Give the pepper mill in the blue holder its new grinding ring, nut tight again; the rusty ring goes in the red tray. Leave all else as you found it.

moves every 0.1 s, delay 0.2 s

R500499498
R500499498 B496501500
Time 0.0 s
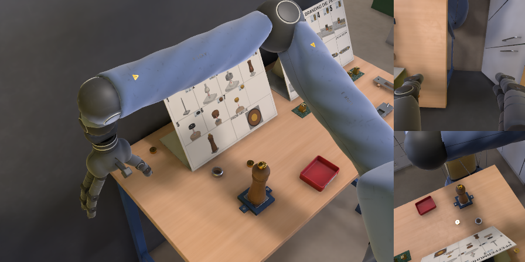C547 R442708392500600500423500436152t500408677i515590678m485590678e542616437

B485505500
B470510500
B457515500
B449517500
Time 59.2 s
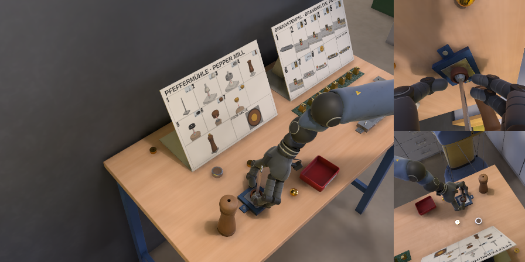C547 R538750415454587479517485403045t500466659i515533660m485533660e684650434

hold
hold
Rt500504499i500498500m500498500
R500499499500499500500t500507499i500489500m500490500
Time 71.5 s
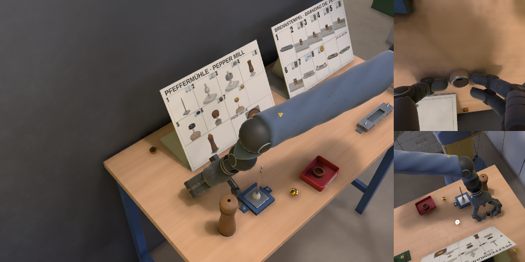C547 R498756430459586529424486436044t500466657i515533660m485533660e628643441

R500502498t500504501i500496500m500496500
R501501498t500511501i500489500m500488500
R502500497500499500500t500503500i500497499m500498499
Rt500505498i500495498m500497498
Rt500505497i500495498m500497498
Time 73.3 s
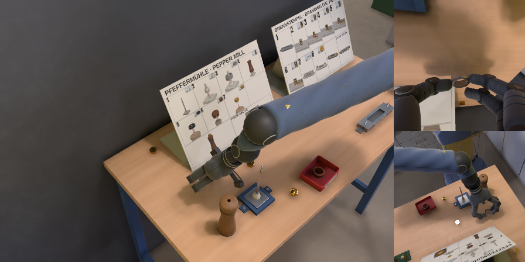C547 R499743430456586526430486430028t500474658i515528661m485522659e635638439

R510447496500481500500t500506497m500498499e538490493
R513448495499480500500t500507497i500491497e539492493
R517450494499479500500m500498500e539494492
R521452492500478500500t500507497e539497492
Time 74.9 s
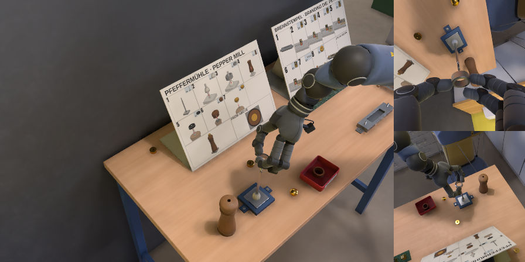C547 R538708415454586479517485403025t500476659i515528661m485518658e688640428

hold
R500508499
R499520500
R499529500
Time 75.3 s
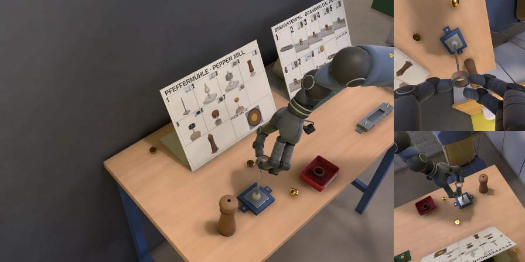C547 R538710415454586479517485403025t500476659i515528661m485518658e688640428

R500534500e502514504
R500538498e502516505
R501542498e501519506
R500543499e500519506
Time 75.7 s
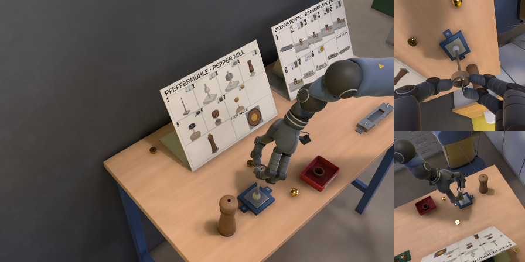C547 R538725416454586479517485403025t500476659i515528661m485518658e687646431

R501542499e500519505
R500535498e500517505
R500527498e500514504
R500519498e501511503
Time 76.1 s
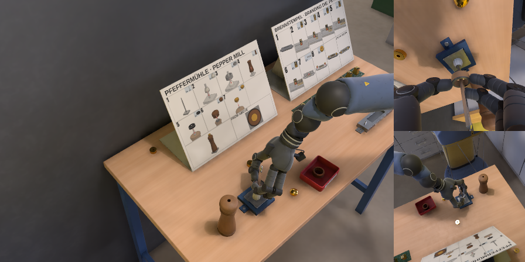C547 R538742416454586479517485403025t500476659i515528661m485518658e686652433

R501513499e502508501
R500508499
R500507499
R500507499
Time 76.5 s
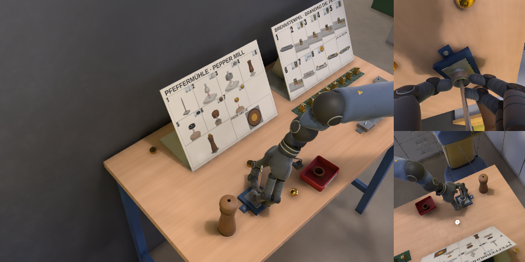C547 R538749416454586479517485403025t500476659i515528661m485518658e685655434

R500506499
R500503498
hold
hold
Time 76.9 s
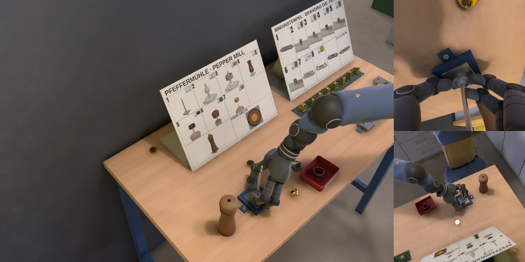C547 R538752416454586479517485403025t500476659i515528660m485518658e685656435

R500501499500499500500t500504499i500494499
Rt500500501i500499500
R500501499500499500500t500498500i500501500m500502500
Rt500497500i500503500m500503500
Rt500496499i500504500m500505500
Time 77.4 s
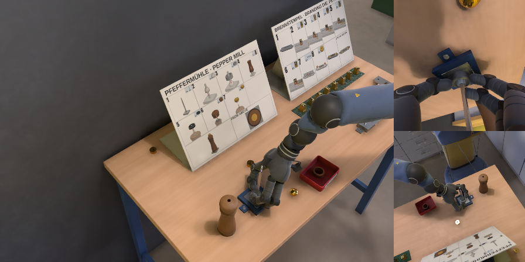C547 R538752416454586478518485403026t500475659i515529660m485519658e685656435

R500499498t500490502i500508503m500511501
R500493498t500489502i500509504m500511501
R500485499t500490502i500509504m500509501
R500473499t500497499i500502500
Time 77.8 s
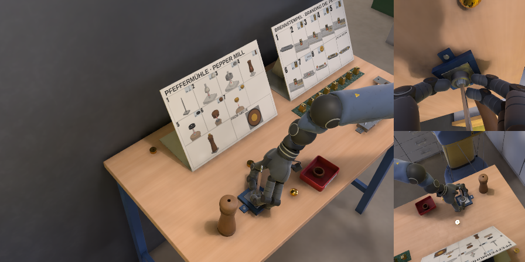C547 R538751416454586478518485403043t500467660i515535662m485528659e685656435

R500463498t500501499i500496497m500502501e506486494
R500453498t500503499i500494497e506482493
R500447498i500496498e505480492
R499444499
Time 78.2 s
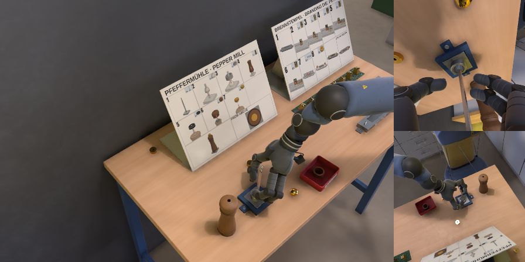C547 R538737416454586479518485403047t500464659i515535661m485533660e687651432

R498444498501500499500
R492449491503500495500e482466495
R484455483504500490500e461455498
R477469477506500486500e443454501
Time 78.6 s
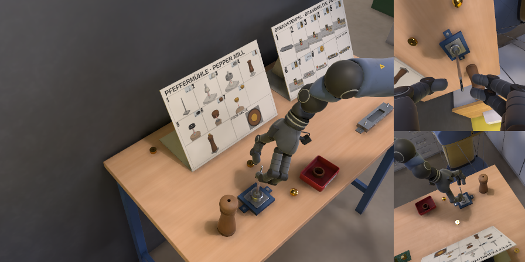C547 R537715415456587480517487402045t500465659i515534660m485533660e685640429

R475483474507500485500
R476491473507500485500
R476494473507500485500
R476497473507501485500
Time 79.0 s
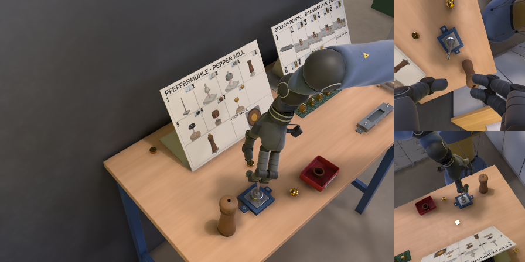C547 R528706405474596488515492401045t500466659i515533660m485533660e660621429

R475499472507501485500e425463482
R477502474506500487500e433465478
R480506477504500490500e446468475
R488507485503500494500e466479481
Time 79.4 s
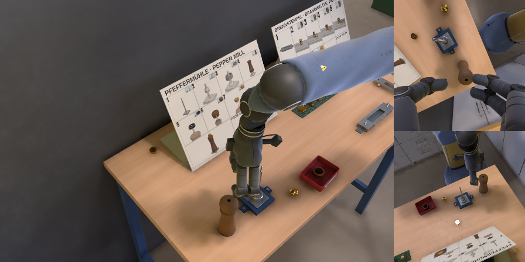C547 R519706395494600498513499401045t500466659i515533660m485533660e630604421

R495503493e486492492
R500499498500500500500e498500500
hold
hold
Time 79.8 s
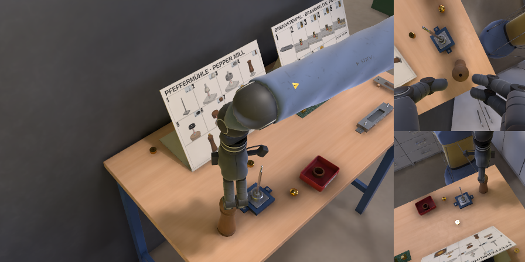C547 R516708391500600500513500401045t500466659i515533660m485533660e621598416

Rt500497503i500503503m500503503
R499499498t500485512i500516512m500516513
Rt500467519i500537519m500537519
Rt500451514i500546514m500547514
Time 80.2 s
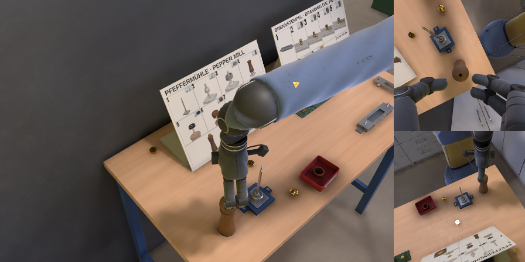C547 R515708391500600500513500401055t500461663i515539665m485538665e621598416

Rt500463507i500538505m500539505
Rt500480500
Rt500490498i500509499m500509499
hold
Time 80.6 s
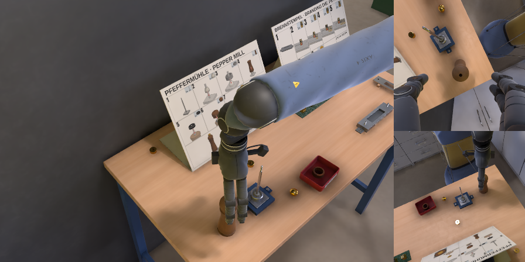C547 R515708391500600500513500401152t500413678i515587679m485588678e621599416

Rt500497499i500499500m500499500
R500506498t500512500i500490500m500490500
R500516498t500512500i500488500m500488500
R499525498t500511499i500489499m500489499
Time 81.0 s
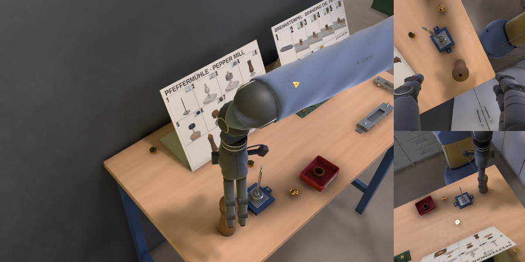C547 R515709391500600500513500401152t500412677i515587679m485587679e621599416

R499528498t500507499i500490499m500490499
R499529498t500506500i500489500m500489500e492515509
R500528498t500506500i500488500m500488500e493514509
R500526498t500506500i500488500m500487500e494515509
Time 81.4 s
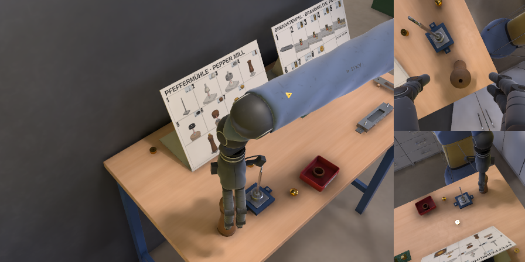C547 R515721391500600500513500401124t500425677i515572678m485572678e617605420

R500522498t500507500i500488500m500488500
R500517499t500507500i500488500m500488500
R500512499t500508500i500488500m500488500
R500507499t500509500i500490500m500490500
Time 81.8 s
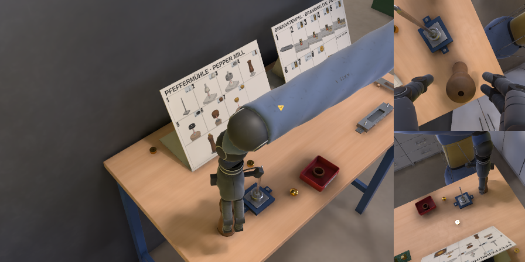C547 R515731391500600500513500401102t500433677i515557678m485557678e614610423

Rt500510500i500495500m500495500
Rt500510500i500496500m500497500
R500499498t500509500i500498500m500498500
Rt500498500i500499500m500499500
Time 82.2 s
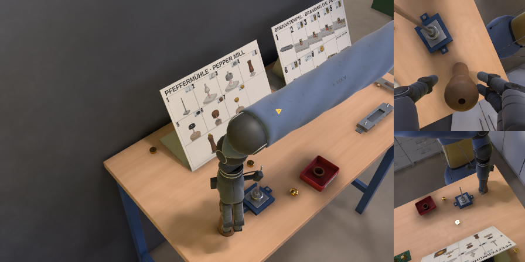C547 R515733391500600500513500401082t500444677i515548678m485548678e614611424

Rt500502500i500496500m500495500
Rt500505500i500495500
R500498499500499500500t500511500i500488500m500488500
Rt500512500i500488500m500488500
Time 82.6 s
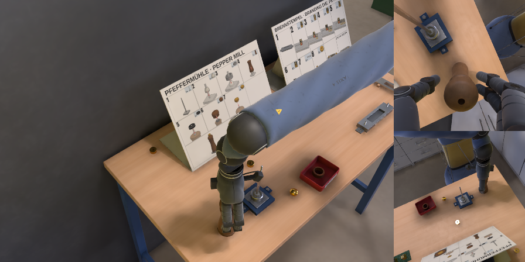C547 R515734391500600500513500401074t500448677i515545678m485544678e614611424

R500499498500499500500t500512500i500488500m500488500
Rt500512500i500488500m500488500
Rt500513500i500489500m500489500
Rt500513500i500495500m500495500
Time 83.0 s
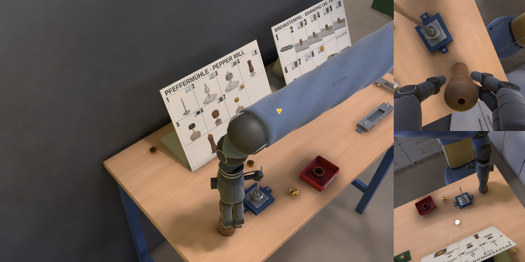C547 R515734391500600500514500401046t500463677i515531678m485531678e614611424

Rt500506500i500500499m500496500
Rt500502499i500498499
Rt500509496i500489497m500490497
R500497499t500518493i500483495m500484494
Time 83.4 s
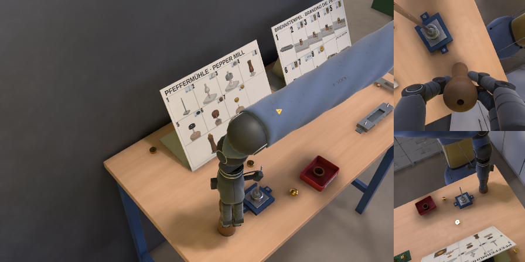C547 R515734391500600500514500401033t500471677i515527678m485526679e614611424

R500493499t500517494i500485496m500485495
R500487499t500517494
R500479498
R500471498t500518494i500486496e507485491
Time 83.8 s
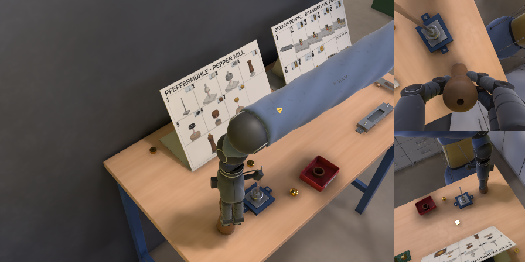C547 R515731391500600500514500401029t500472676i515524678m485524678e615610424

R500462499t500519493i500485495m500485495e509480488
R500456499e511480487
R501453500e512481487
R502452502t500518494e513481486
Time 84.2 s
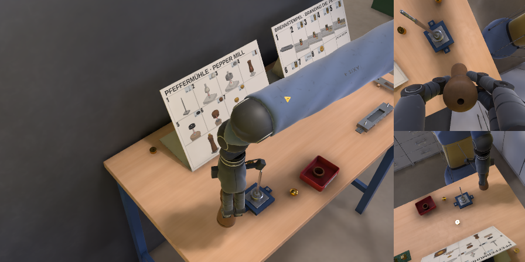C547 R515717391499600500514500401029t500472676i515524678m485524678e619602419

R506454506e516482487
R511457510e520484488
R517461516500501499500e524487490
R522465521e528487489
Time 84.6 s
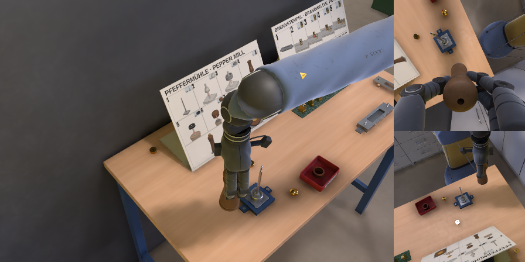C547 R518698394499600500514500401029t500472676i515524678m485524678e627594413

R526472525e531481483
R528478527e532484485
R530485529e531495493
R529492529e528496493
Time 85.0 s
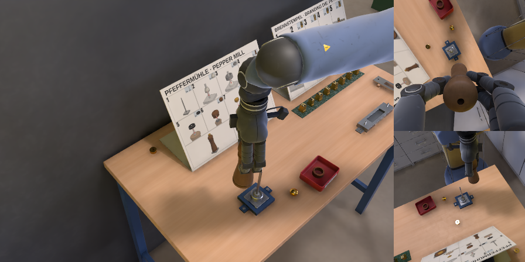C547 R529686404500600499514499401029t500472676i515524678m485524678e640588407

R524499524e522493490
R517502515e514496494
R508502506e507500499
R502500501501501500500
